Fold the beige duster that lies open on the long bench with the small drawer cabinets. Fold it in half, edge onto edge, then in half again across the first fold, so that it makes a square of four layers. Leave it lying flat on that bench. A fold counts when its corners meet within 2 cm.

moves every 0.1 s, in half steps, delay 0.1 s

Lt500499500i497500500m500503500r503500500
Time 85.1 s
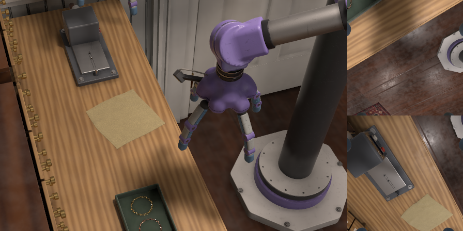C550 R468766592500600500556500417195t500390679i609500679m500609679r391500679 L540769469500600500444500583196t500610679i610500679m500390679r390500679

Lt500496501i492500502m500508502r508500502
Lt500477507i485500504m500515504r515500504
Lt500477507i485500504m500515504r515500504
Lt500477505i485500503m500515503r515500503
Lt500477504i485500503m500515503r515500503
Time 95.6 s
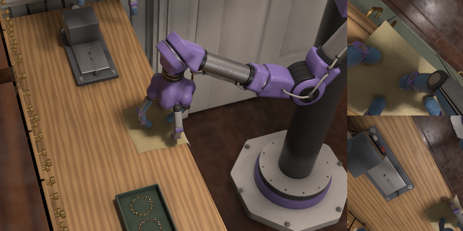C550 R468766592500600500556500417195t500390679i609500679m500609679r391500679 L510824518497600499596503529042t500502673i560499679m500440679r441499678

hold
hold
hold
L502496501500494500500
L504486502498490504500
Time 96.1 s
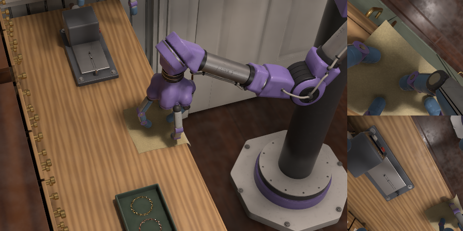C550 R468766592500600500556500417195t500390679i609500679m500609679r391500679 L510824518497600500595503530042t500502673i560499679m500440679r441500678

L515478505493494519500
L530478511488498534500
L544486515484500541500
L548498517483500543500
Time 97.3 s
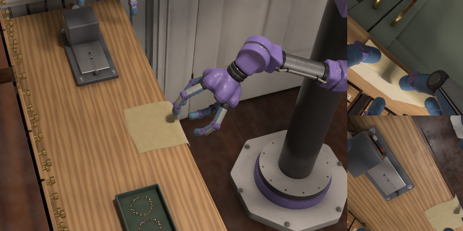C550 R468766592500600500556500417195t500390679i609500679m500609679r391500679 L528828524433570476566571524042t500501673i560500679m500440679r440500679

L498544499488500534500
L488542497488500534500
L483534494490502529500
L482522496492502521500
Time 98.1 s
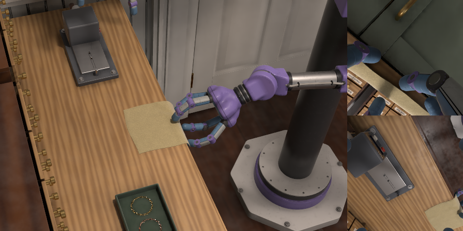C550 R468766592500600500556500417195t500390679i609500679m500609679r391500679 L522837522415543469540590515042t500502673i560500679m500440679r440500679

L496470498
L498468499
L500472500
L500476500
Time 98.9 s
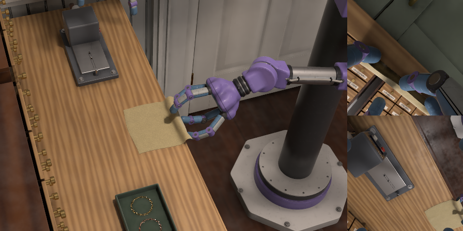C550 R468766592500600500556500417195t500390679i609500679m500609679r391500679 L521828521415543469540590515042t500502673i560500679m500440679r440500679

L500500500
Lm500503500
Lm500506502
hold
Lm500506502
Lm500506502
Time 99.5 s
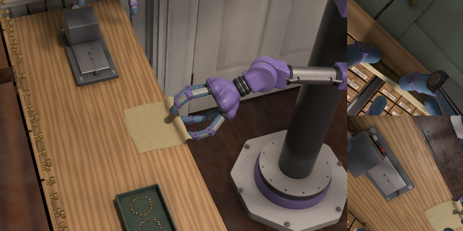C550 R468766592500600500556500417195t500390679i609500679m500609679r391500679 L521828521415543469540590515037t500502673i560500679m500445681r440500679

Lm500506502
Lm500506501
Lm500506501
Lm500506501
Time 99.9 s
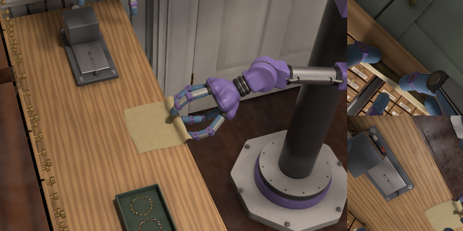C550 R468766592500600500556500417195t500390679i609500679m500609679r391500679 L521828521415543469540590515031t500502673i560500679m500451682r440500679

Lm500506501
Lm500506501
Lm500506501
Lm500506501
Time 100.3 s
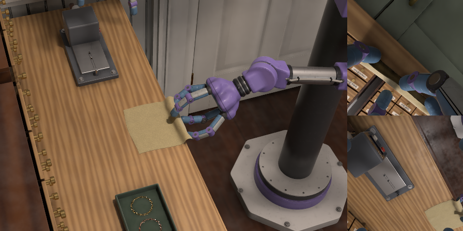C550 R468766592500600500556500417195t500390679i609500679m500609679r391500679 L521828521415543469540590515024t500502673i560500679m500458684r440500679

Lm500506501
Lm500506500
Lm500506500
L500498500m500507499
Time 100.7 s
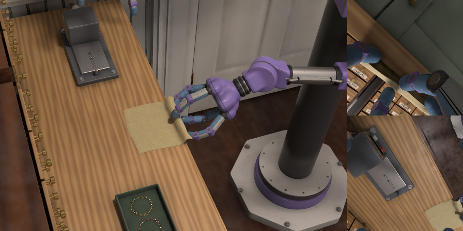C550 R468766592500600500556500417195t500390679i609500679m500609679r391500679 L521828521415543469540590515017t500502673i560500679m500465685r440500679

Lm500508499
L500496500m500508499
L500496500m500509498
L496488498503500490500m500509497
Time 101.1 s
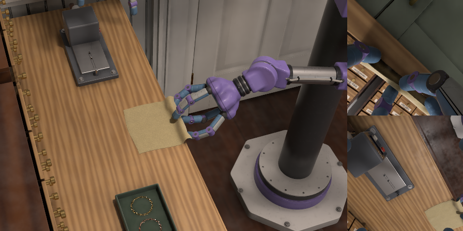C550 R468766592500600500556500417195t500390679i609500679m500609679r391500679 L521827521415543469540590515009t500502673i560500679m500473684r440500679

L493476496509500478500m500510497
L488468497511500468500m500510497
L482470496513502464500m500509497
L477472493514502462500m500510496
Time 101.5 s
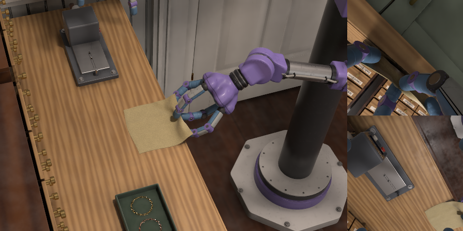C550 R468766592500600500556500417195t500390679i609500679m500609679r391500679 L520823521423558472555581520000t500502673i560500679m500483681r440500679

L471476490514500462500
L466478488513500460500
L461480485514502458500
L455482482515502456500
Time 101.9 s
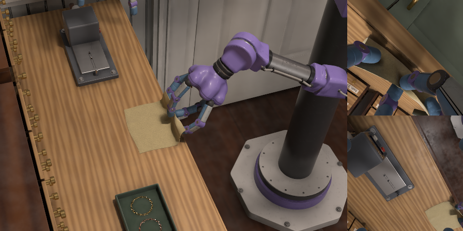C550 R468766592500600500556500417195t500390679i609500679m500609679r391500679 L514819519442579480574562526000t500503673i560500679m500485681r440500679

L451486482515500456500
L444488482515500456500
L442492478515502456500
L445496480514502458500
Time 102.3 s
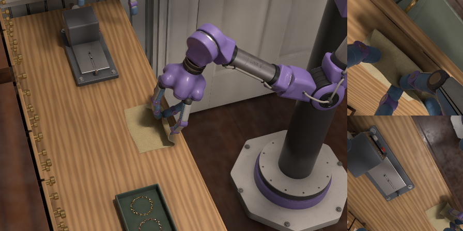C550 R468766592500600500556500417195t500390679i609500679m500609679r391500679 L504817516469595490590533530000t500503673i560500679m500485681r440500679

L450500484513502460500
L452504483510502465500
L454508484507500477500
L460516487504500487500
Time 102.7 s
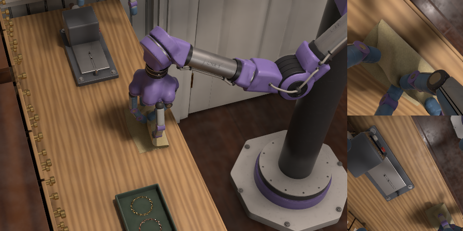C550 R468766592500600500556500417195t500390679i609500679m500609679r391500679 L494817512497600499595504530000t500503673i560500679m500485681r440500679

L469522491
L479522492
L491514496
hold
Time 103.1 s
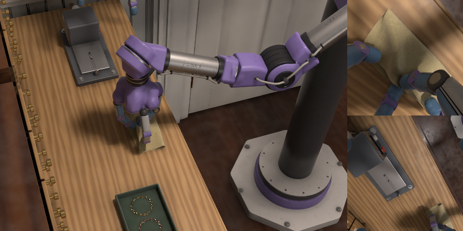C550 R468766592500600500556500417195t500390679i609500679m500609679r391500679 L488821511501600500595499530000t500503674i560500679m500485681r440500679

hold
hold
Lm500495500
Lm500494500
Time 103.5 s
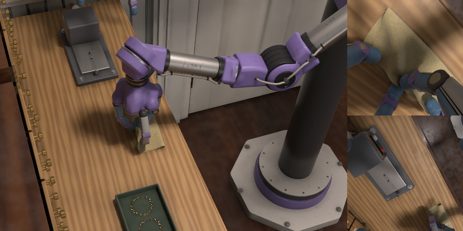C550 R468766592500600500556500417195t500390679i609500679m500609679r391500679 L488821511500600500595500530000t500503673i560500679m500485681r440500679

hold
Lm500494500
Lm500494500
Lm500494500
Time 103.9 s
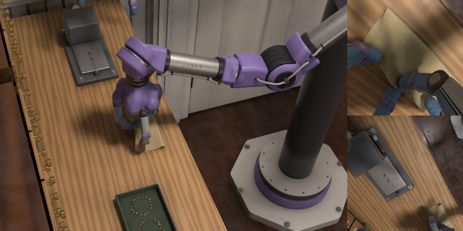C550 R468766592500600500556500417195t500390679i609500679m500609679r391500679 L488821511500600500595500530004t500502673i560500679m500478681r440500679

Lm500494500
Lm500494500
Lm500494500
Lm500494500
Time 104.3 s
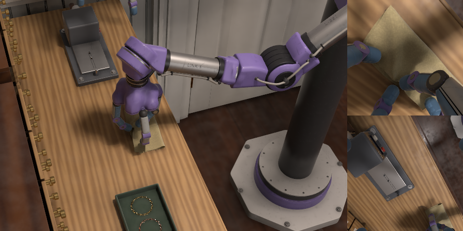C550 R468766592500600500556500417195t500390679i609500679m500609679r391500679 L488821511500600500595500530011t500502673i560500679m500471680r440500679

Lm500494499
Lm500494499
L500498500m500494499
L500490500m500494499
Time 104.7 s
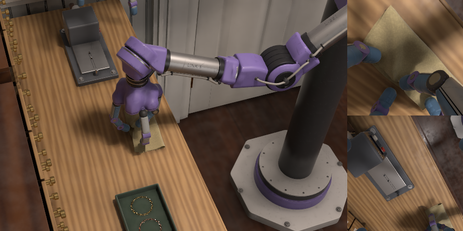C550 R468766592500600500556500417195t500390679i609500679m500609679r391500679 L488821511500600500595500530018t500502673i560500679m500465679r440500679

L500480500500504500500m500494499
L503476499500522500500m500494499
L504480495500542500500m500492500
L509486491500566500500m500491500
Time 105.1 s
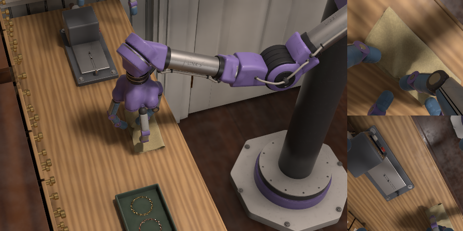C550 R468766592500600500556500417195t500390679i609500679m500609679r391500679 L489817510500600500598500520024t500502673i560500679m500458678r440500679

L512492488500584500500m500491500
L512496488500594500500m500491500
L512498488500598500500m500490500
L512502488500598500500m500491500
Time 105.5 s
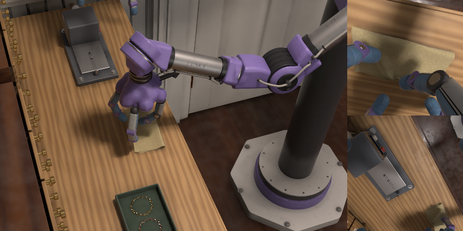C550 R468766592500600500556500417195t500390679i609500679m500609679r391500679 L491816508499600500591501458035t500502673i560500679m500448678r440500679

L512506488500594500500
L512512490500580500500
L509516491500566500500
L505518494500544500500
